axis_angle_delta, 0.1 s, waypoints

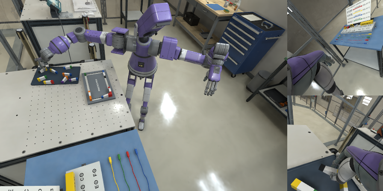R 219 -797 55, 15 -9 -99, -56 -83 -1, 10, tips 15 34 124, 23 60 126, 6 60 125, -10 41 58. L 377 442 351, 0 0 -100, -100 0 0, 96, tips 15 12 123, 21 -106 124, 4 -106 125, -13 -107 122. Base. Camera 1095 111 978, -66 -3 -75, -17 98 11

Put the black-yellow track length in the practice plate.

right position: -2.2 4.6 3.5; rotation: 0.00 0.00 -1.00 13.9; gripper: 0.0; thumb: 0.1 0.8 -0.2; index: 0.0 -0.3 -0.1; middle: 0.1 -0.3 -0.1; ring: 0.0 0.0 0.0
left position: -0.1 0.0 0.1
base: -0.1 0.0 0.0
